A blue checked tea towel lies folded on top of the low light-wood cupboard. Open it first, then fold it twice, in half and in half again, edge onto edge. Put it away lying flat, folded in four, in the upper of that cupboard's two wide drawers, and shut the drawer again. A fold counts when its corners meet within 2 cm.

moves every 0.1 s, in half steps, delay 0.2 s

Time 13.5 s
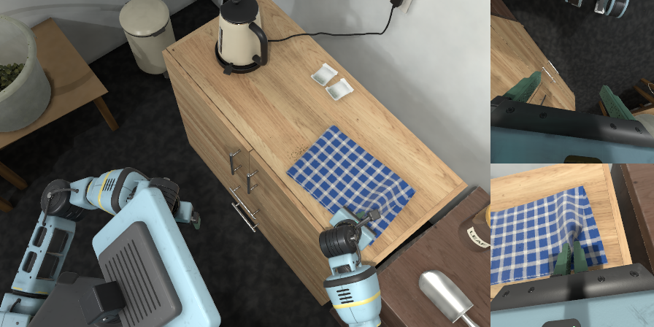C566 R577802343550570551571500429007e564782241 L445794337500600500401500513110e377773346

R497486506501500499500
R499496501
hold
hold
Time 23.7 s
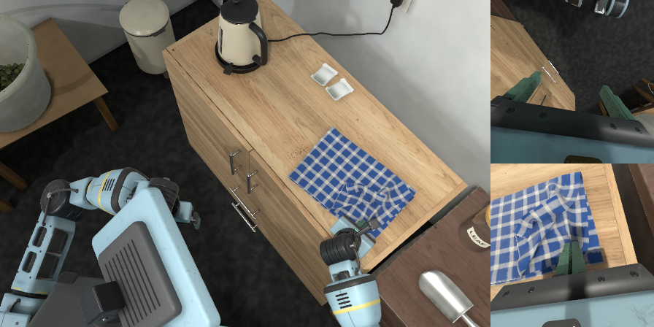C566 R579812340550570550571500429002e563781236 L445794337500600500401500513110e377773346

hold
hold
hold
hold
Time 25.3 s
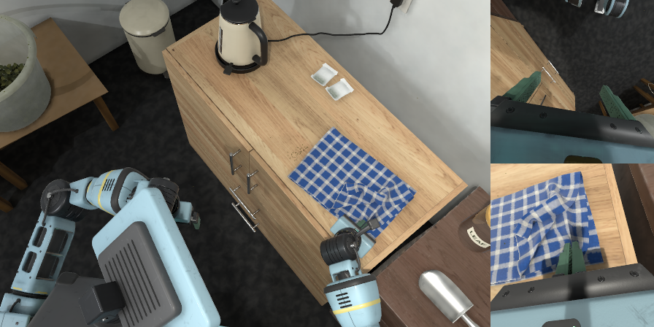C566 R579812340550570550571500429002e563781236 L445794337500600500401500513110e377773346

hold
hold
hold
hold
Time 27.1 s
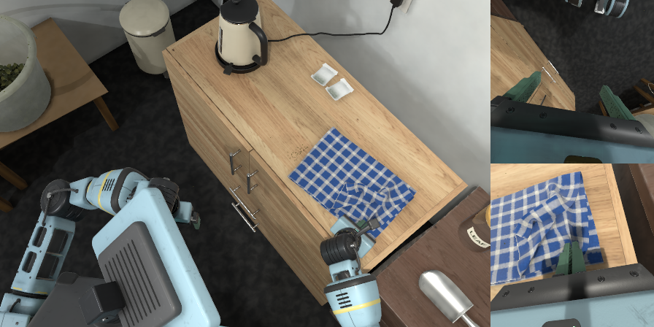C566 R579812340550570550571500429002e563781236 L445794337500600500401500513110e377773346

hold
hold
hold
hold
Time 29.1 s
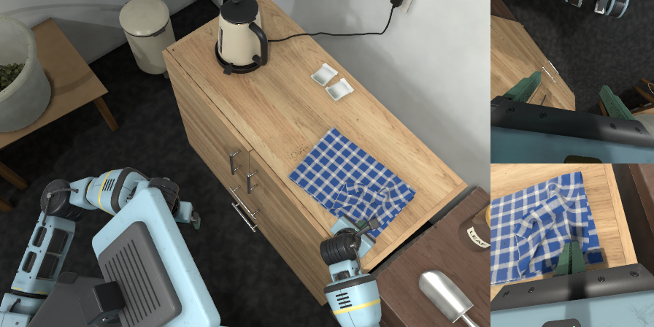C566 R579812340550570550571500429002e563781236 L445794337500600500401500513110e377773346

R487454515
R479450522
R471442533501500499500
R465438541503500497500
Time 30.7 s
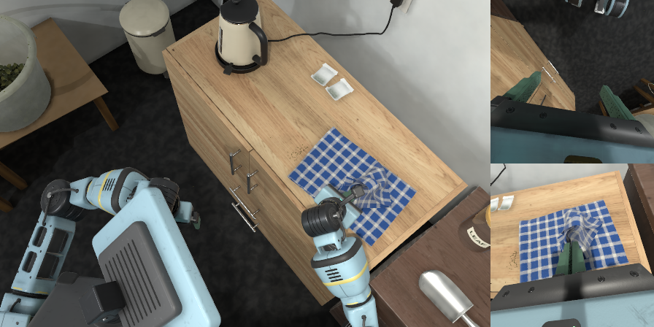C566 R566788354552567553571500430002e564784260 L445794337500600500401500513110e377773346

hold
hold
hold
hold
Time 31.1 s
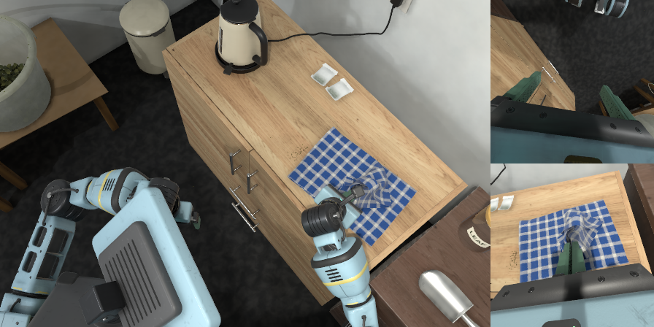C566 R566788354552567553571500430002e564784260 L445794337500600500401500513110e377773346

hold
hold
hold
hold
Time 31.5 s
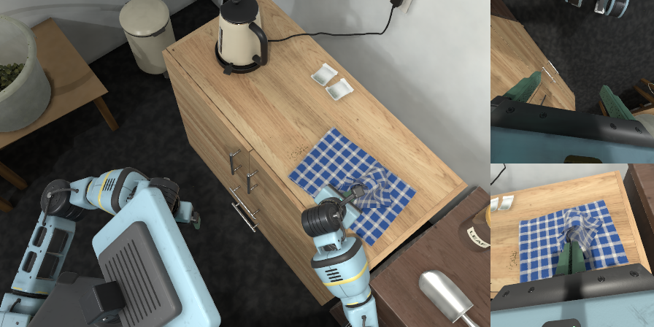C566 R566788354552567553571500430002e564784260 L445794337500600500401500513110e377773346

hold
hold
hold
hold
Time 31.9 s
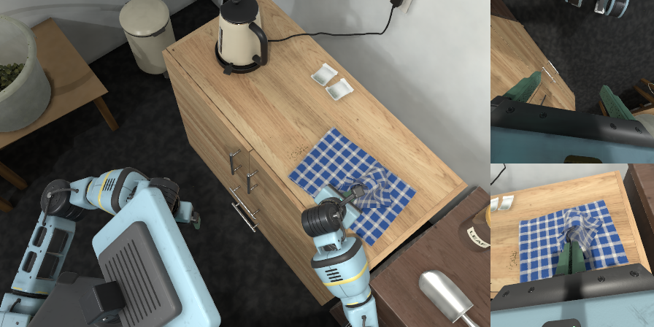C566 R566788354552567553571500430002e564784260 L445794337500600500401500513110e377773346

hold
hold
hold
hold
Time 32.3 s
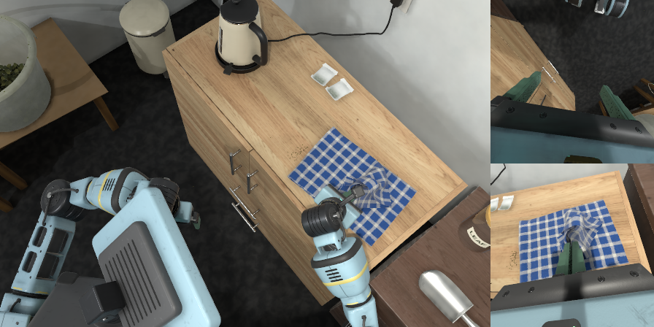C566 R566788354552567553571500430002e564784260 L445794337500600500401500513110e377773346

hold
hold
hold
hold
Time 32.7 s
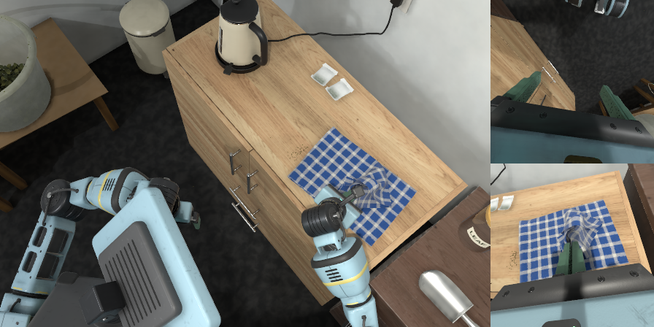C566 R566788354552567553571500430002e564784260 L445794337500600500401500513110e377773346

hold
hold
hold
hold
hold
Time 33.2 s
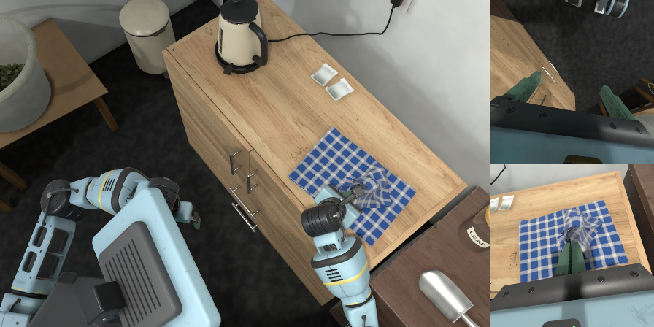C566 R566788354552567553571500430002e564784260 L445794337500600500401500513110e377773346

hold
R491488514501498499500
R481474529501494499500
R466458546503490497500e488490558
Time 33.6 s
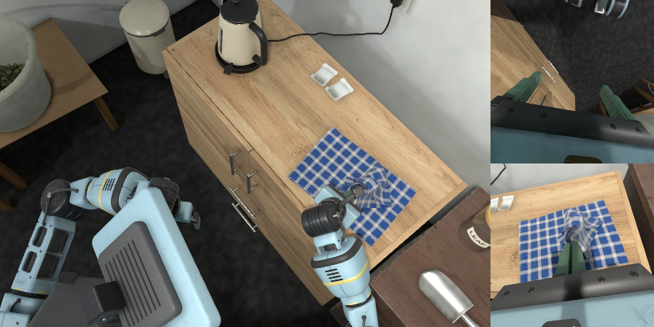C566 R566788355552567553571500430002e564784260 L445794337500600500401500513110e377773346

R457446559504488496500
R453438566504488496500
R450438569504486496500
R450436569507486496500
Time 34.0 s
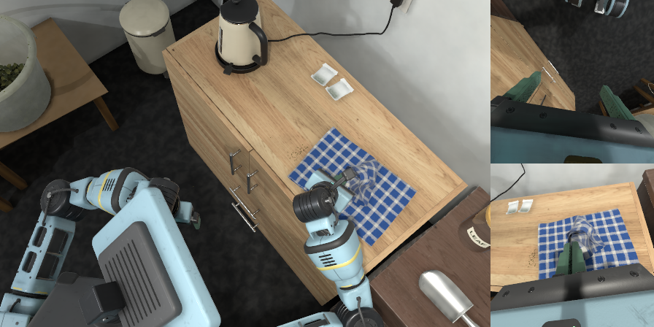C566 R560780364549565557576500435002e561783272 L445794337500600500401500513110e377773346

R450436569507486496500
R445440570506484495500
R441446572506484495500
R435460574507484496500
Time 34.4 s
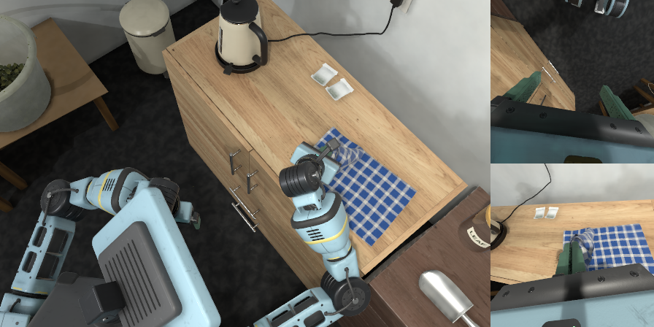C566 R547764381544561566583500444002e554779289 L445794337500600500401500513110e377773346

R428478573506484497500
R423500570503486497500e456488550
R422518565501488499500e456494547
R422530563501488501500e459504541
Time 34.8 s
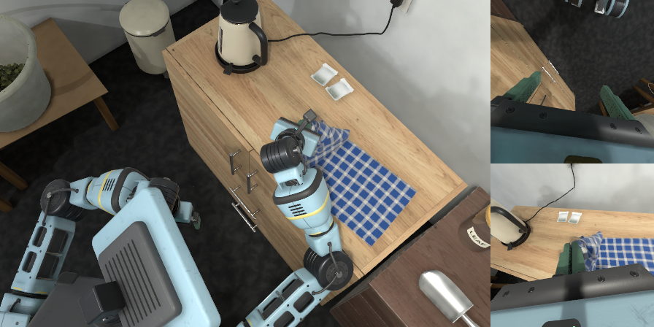C566 R535757395538558572588500453002e544774303 L445794337500600500401500513110e377773346

R422536560501488501500e459510538
R422542557501488499500
R422546557501488499500
R426552550500488500500
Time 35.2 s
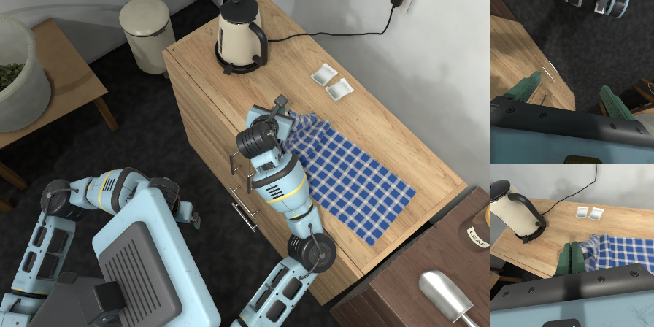C566 R515764410531558576593500462002e535774313 L445794337500600500401500513110e377773346

R429560542500490500500
R437566532
R443572526
R447578520
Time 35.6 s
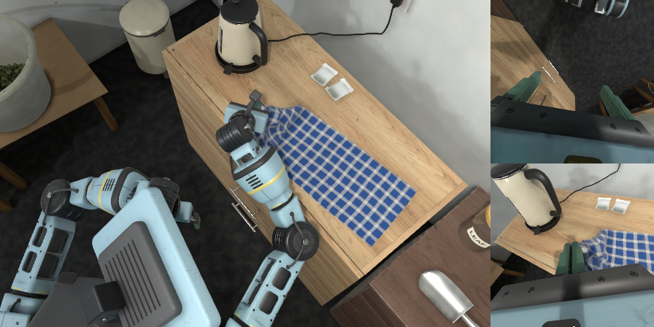C566 R499776421525557578595500469002e525778320 L445794337500600500401500513110e377773346

R451578515
R459574511
R466566507
R474558505
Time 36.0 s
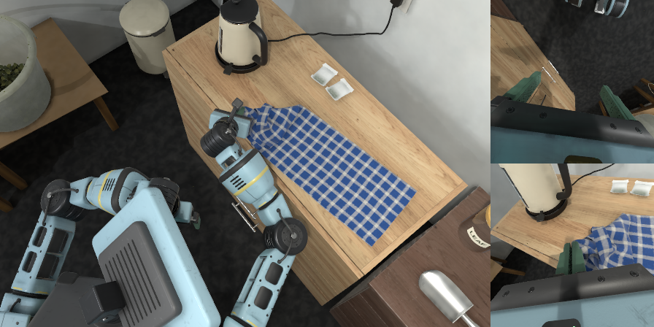C566 R488792425525557578595500469002e519786324 L445794337500600500401500513110e377773346

R481550504
R487544501
R494536500
R499522499
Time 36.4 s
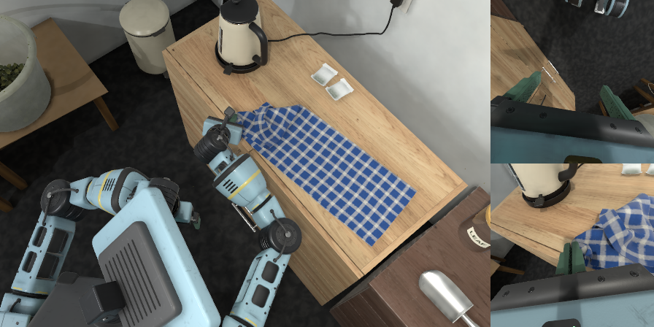C566 R483805426525557578595500469002e517793325 L445794337500600500401500513110e377773346

hold
hold
hold
hold
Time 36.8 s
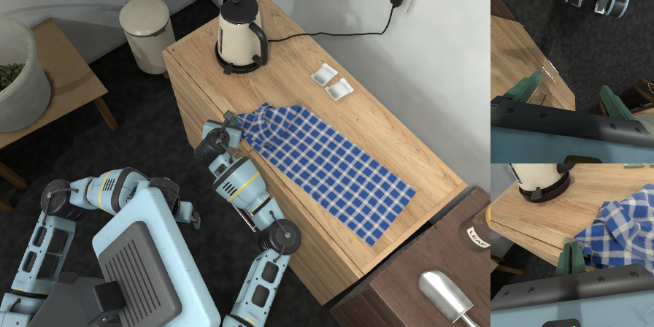C566 R482808426525557578595500469002e517795325 L445794337500600500401500513110e377773346

hold
hold
hold
hold
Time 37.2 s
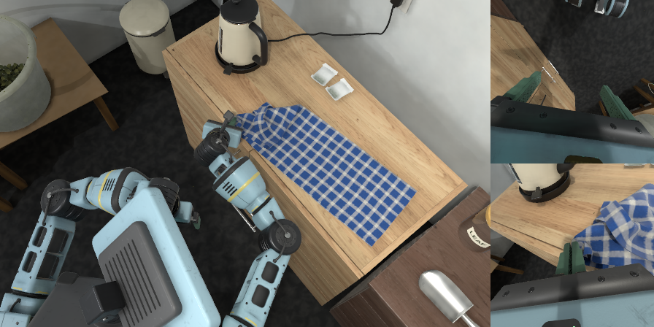C566 R482808426525557578595500470002e517795325 L445794337500600500401500513110e377773346

hold
hold
hold
hold
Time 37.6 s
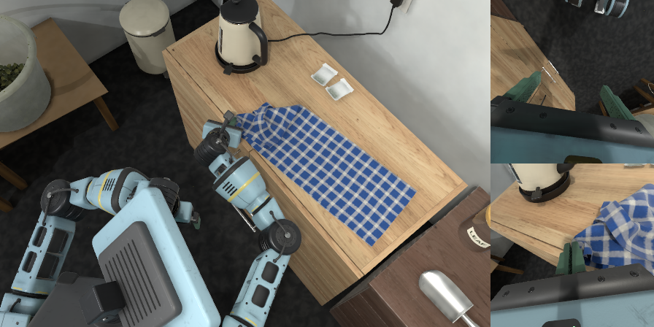C566 R482808426525557578595500470002e517795325 L445794337500600500401500513110e377773346

hold
hold
hold
hold
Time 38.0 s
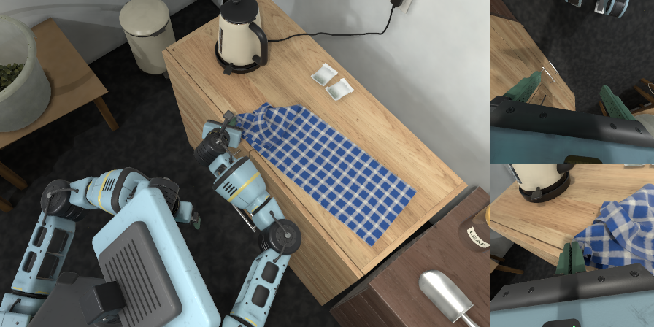C566 R482808426525557578595500470002e517795325 L445794337500600500401500513110e377773346

hold
hold
hold
hold
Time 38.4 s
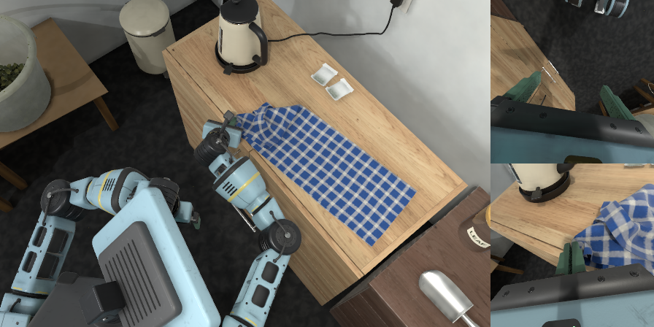C566 R482808426525557578595500470002e517795325 L445794337500600500401500513110e377773346

hold
hold
hold
hold
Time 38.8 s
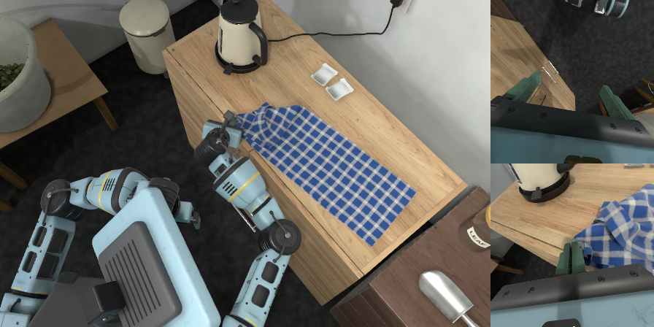C566 R482808426525557578595500470002e517795325 L445794337500600500401500513110e377773346

hold
hold
hold
hold
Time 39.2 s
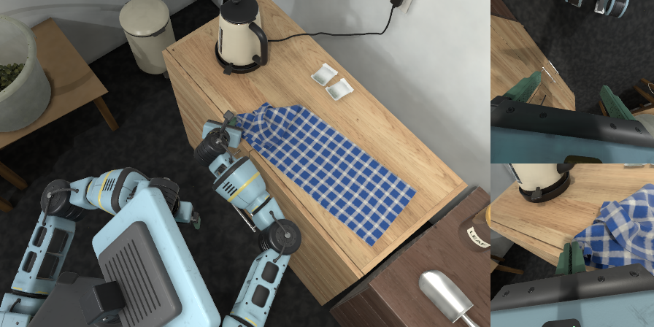C566 R482808426525557578595500470002e517795325 L445794337500600500401500513110e377773346

hold
hold
hold
R493500504500500500517
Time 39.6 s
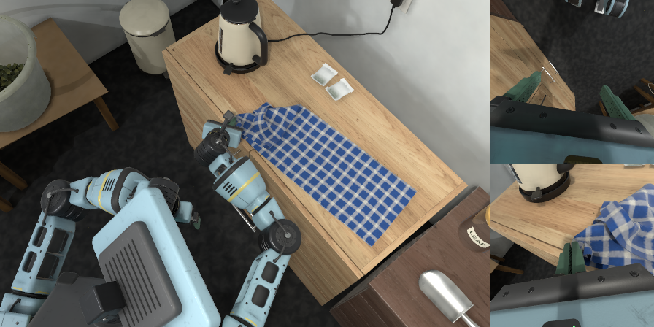C566 R482808426525557578595500470002e517795325 L445794337500600500401500513110e377773346

R484498509500500500533
R475492515
R471484519500500500521
R472470520
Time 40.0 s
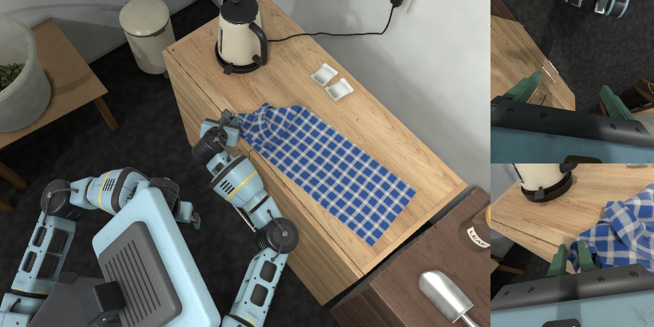C566 R481808427525557578595500470021e515795325 L445794337500600500401500513110e377773346

R478454518
R497438506500502500500
R514432495
R519444491
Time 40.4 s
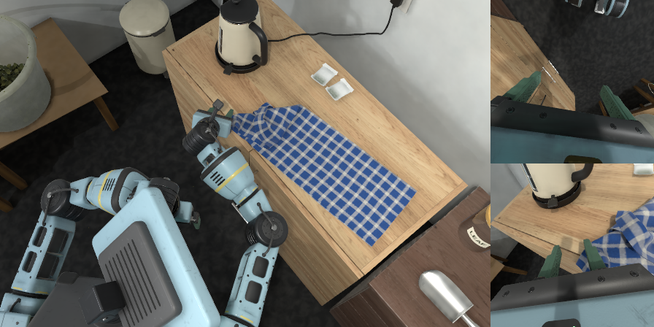C566 R475800431525557578595500469042e507791329 L445794337500600500401500513110e377773346

R513462493
R506484497500502500500
hold
hold
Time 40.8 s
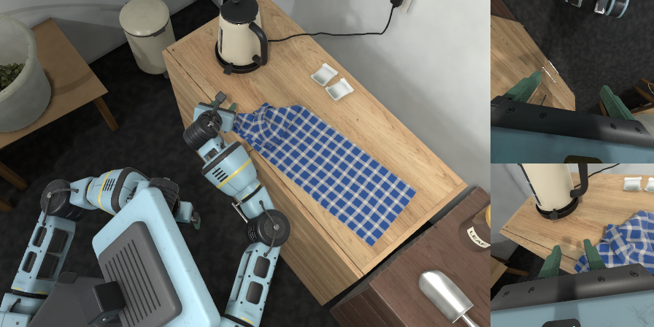C566 R478790430526558578595500469042e508785329 L445794337500600500401500513110e377773346

hold
hold
hold
hold
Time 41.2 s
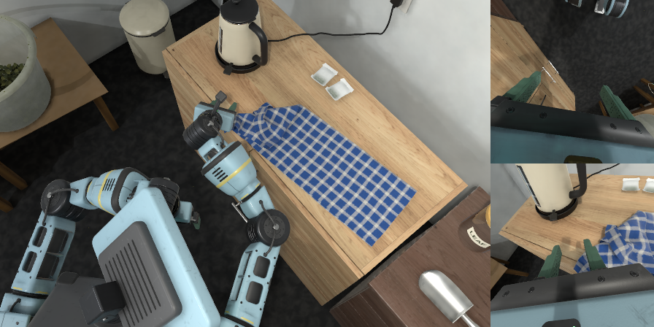C566 R478790430527557577595500468042e508784329 L445794337500600500401500513110e377773346

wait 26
R515498486
R532496473499502501500
R554494455497506503500
R567494443496508501500e570500467
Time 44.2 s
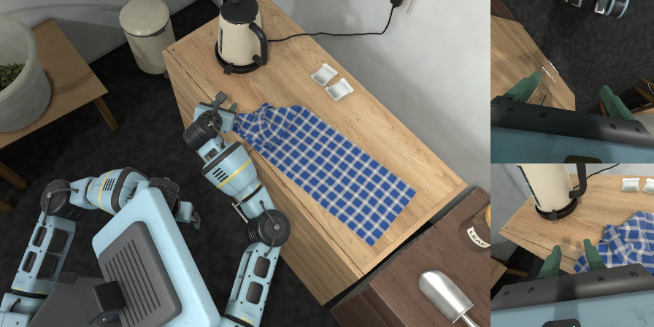C566 R479789428526557578595500468042e510785328 L445794337500600500401500513110e377773346

R576494434496508501500
R580494430496508501500
R581494429496508501500
R581494429496508501500
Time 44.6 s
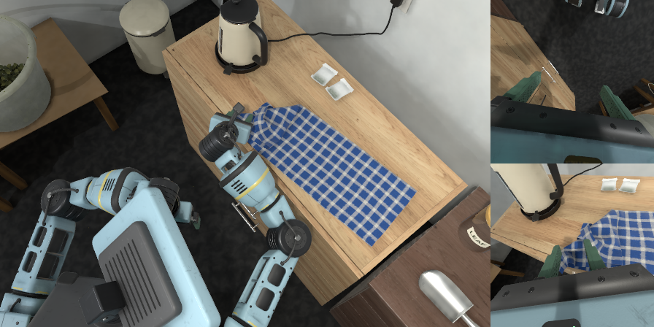C566 R493788417529559575593500463042e524785321 L445794337500600500401500513110e377773346

R580494430496508501500
R580494430494508503500
R581496429494510503500
R580500428496510501500
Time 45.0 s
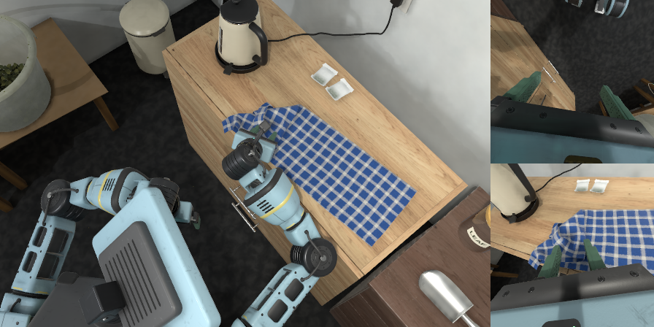C566 R510786401533561572591500458042e539787310 L445794337500600500401500513110e377773346

R580504428496510501500
R580506428496510501500
R577510427496510501500
R577514427497512503500
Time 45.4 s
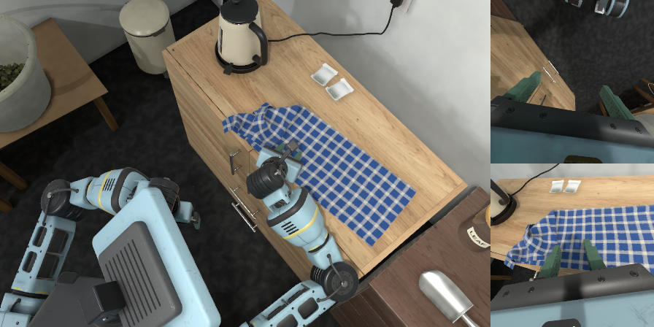C566 R528786386537564568588500452042e551787295 L445794337500600500401500513110e377773346

R577518427496512504500
R576520429496512504500
R574520427496512501500
R576520426496512501500
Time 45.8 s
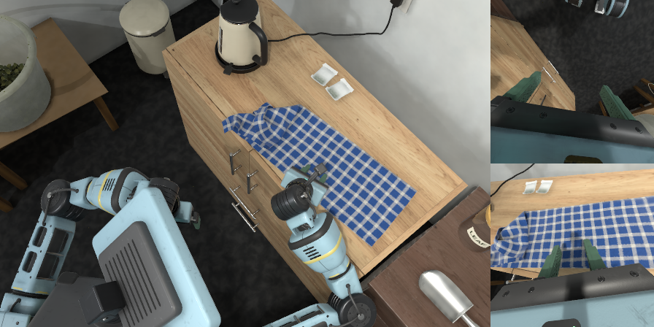C566 R545789370541566563583501445042e560788277 L445794337500600500401500513110e377773346

R576520426497512503500
R576520429497512503500
R573520429496512501500
R569518433496512501500
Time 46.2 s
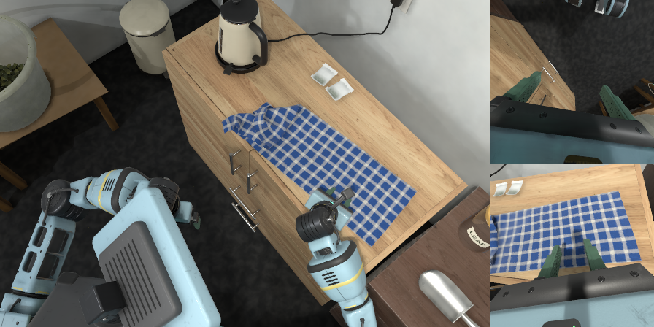C566 R559793356545568558579501438042e564785255 L445794337500600500401500513110e377773346

R556514445499508501500
R541510462499506501500
R525506477499504501500
R513504488e499504490
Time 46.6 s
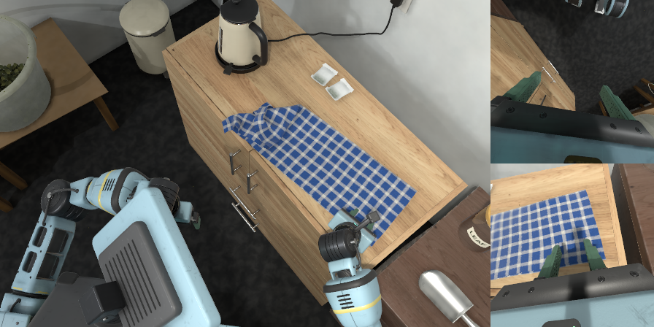C566 R576798339549570552573500432042e563779237 L445794337500600500401500513110e377773346

Re500508497
hold
R500502500
hold
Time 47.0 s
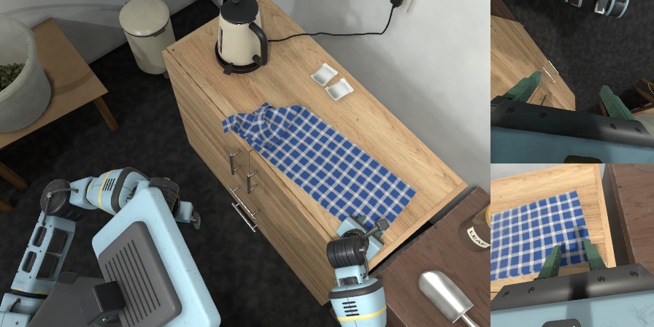C566 R579799336549570551572500430042e562779233 L445794337500600500401500513110e377773346

R500500500500502500500
R500500500
L501500501500502500500
L503502503501504499500
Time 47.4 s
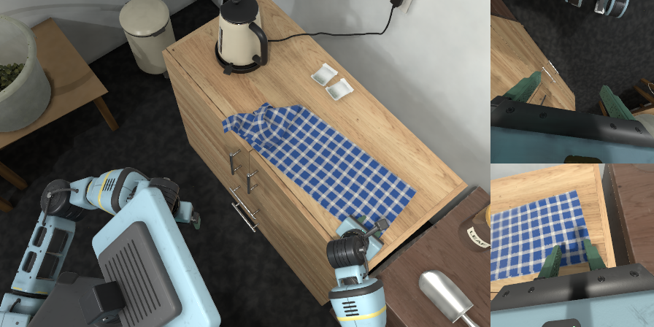C566 R579799336550571551571500430042e562779234 L445794337500600500401500513110e377773346

L506502503500506497500
L507504504500508497500
L508504509502512496500
L511506512502516496500e500496500
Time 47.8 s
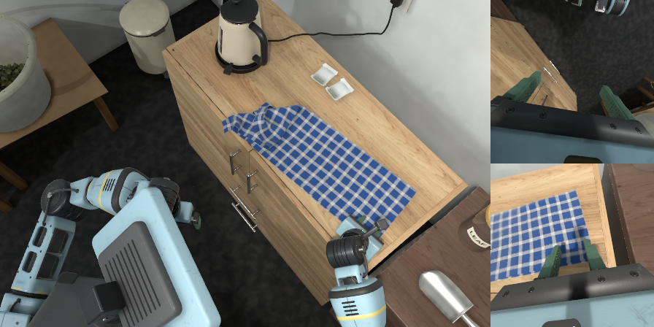C566 R579799336550571551571500430042e562779234 L446794337500600500401500515110e377773346

L514506512503518494500e497494500
L515506513503520494500e497496500
L515506516504522493500e496500501
L518508519506524492500e499502501
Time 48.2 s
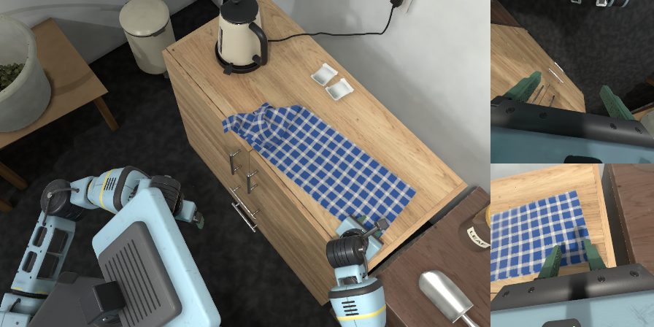C566 R579799336550571550571500430042e562779234 L448796339504600501404503527110e377773346

L519508520507528493500e500502500
L521508522507532493500
L523510525509532492500e500498500
L525510529512534492500e497496500
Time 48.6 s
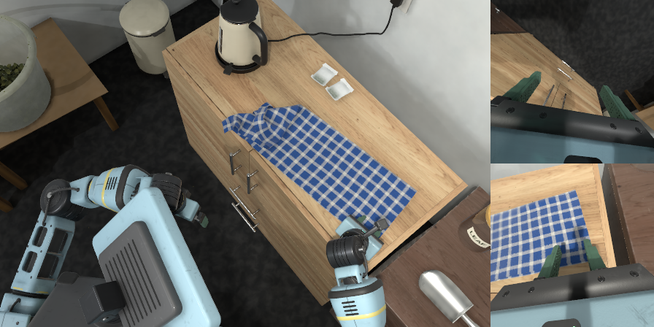C566 R579799336550571551571500430042e562779234 L452797343509599504411507544110e377773346

L522508532514538492500e493498501
L523510533516540493500e493502501
L523508536517540492500e499502501
L526508536519542494500e500500500
